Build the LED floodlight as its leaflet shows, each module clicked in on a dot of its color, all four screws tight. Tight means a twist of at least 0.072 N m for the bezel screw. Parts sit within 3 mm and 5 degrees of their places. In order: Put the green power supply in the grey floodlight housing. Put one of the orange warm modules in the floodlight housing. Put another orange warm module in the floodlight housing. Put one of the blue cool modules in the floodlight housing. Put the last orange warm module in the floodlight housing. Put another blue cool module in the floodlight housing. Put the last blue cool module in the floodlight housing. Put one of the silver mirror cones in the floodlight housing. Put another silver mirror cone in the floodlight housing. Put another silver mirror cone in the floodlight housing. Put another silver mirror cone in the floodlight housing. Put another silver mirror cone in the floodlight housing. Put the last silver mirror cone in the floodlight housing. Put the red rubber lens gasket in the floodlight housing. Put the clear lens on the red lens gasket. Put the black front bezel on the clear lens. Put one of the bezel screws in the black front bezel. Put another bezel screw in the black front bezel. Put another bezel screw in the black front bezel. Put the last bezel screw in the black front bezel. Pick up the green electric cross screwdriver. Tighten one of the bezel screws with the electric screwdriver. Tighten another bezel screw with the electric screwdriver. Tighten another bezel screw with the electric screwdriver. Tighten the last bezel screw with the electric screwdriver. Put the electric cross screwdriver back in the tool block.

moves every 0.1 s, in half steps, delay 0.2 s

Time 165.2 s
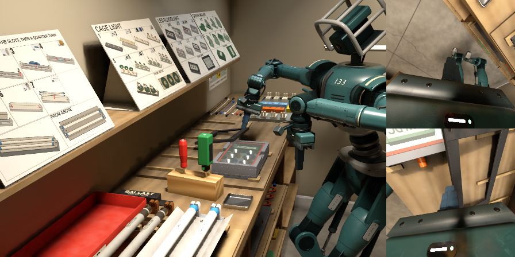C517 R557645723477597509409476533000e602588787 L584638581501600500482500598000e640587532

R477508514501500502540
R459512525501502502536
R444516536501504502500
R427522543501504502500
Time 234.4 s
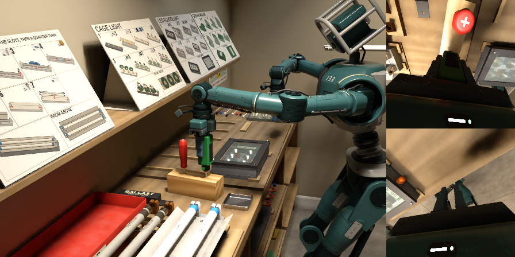C517 R595639732500600500564500577017e632584798 L506631606499600500546500589042e574583574

L501424502
L502420509500496500500
L511438539500478500500
L522464575500460500500
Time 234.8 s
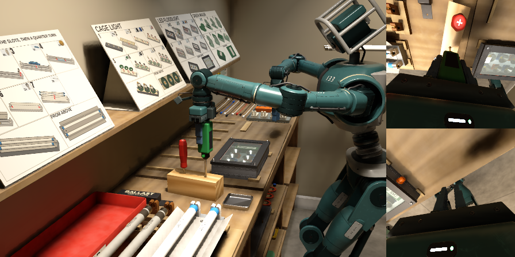C517 R595639732500600500564500577017e632584798 L506618607499600500546500589042e574578576

L529484594498450499500
L529490598500448500500
L528492596500448500500
L528492590501452498500e490486541
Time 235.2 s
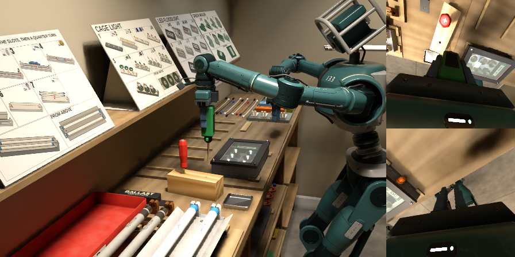C517 R595639732500600500564500577017e632584798 L510609620500600500522501598042e572574581

L521494569500464500500
L514496544500476500500
L506498521502486501500
hold
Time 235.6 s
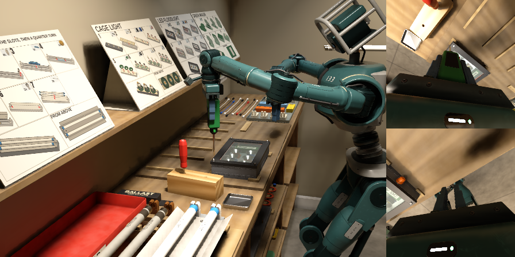C517 R595639732500600500564500577017e632584798 L516608639500600499488501599042e569571590

hold
hold
hold
L496506499
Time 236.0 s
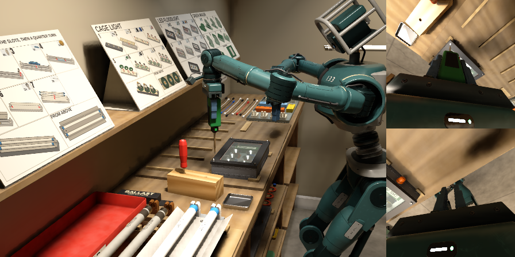C517 R595639732500600500564500577017e632584798 L517608642500600500482500598042e569571591

L494514500
L494518500
L496520501
L498520499
L500518500
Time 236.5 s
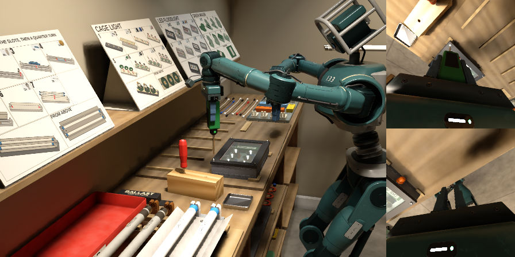C517 R595639732500600500564500577017e632584798 L516610642500600500482500598042e568573591

L500516500
L500520500
hold
hold
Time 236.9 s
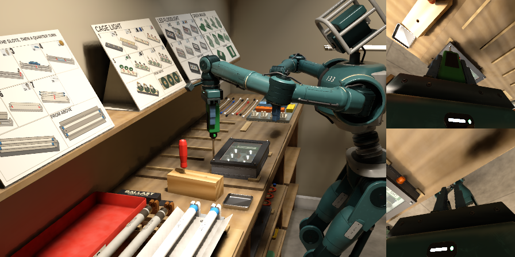C517 R595639732500600500564500577017e632584798 L516613642500600500482500598042e568574590

hold
L498520501
hold
hold
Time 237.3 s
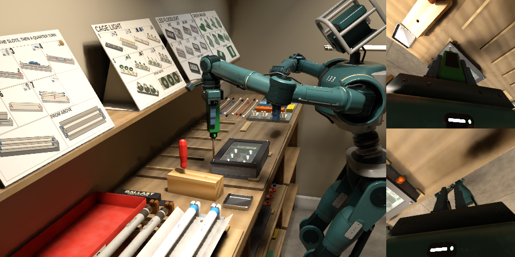C517 R596639732500600500564500577017e632584798 L516613642499600500482500598042e568574590

hold
L498520499
hold
hold
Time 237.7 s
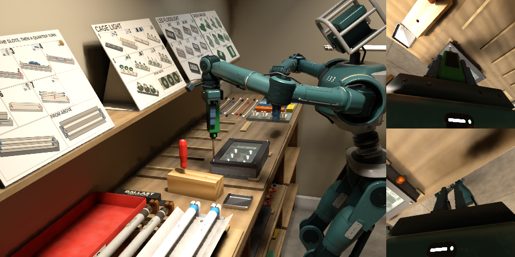C517 R596639732500600500564500577017e632584798 L516614642500600500482500598042e568574591

hold
hold
hold
hold
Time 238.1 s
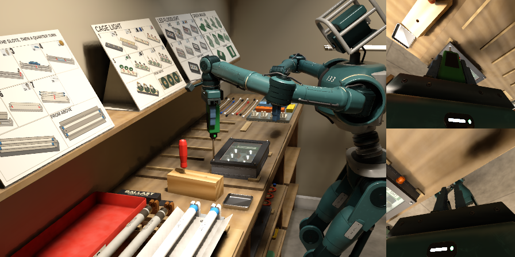C517 R596639732500600500564500577017e632584798 L516614642500600500482500598042e568574590

hold
L498518499
hold
L498518501
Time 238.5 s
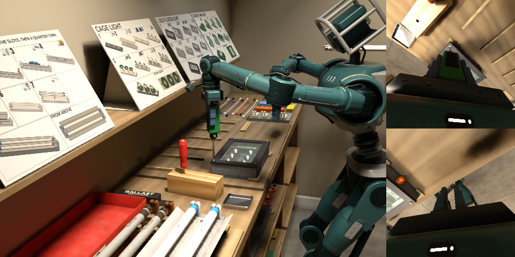C517 R596639732500600500564500577017e632584798 L516614642500600500482500598042e568574590

hold
L498518499
L498518499
hold
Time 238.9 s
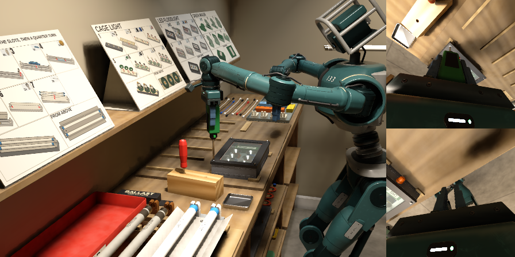C517 R596639732500600500564500577017e632584798 L516614642500600500481500598042e568575591

hold
hold
hold
L500518500
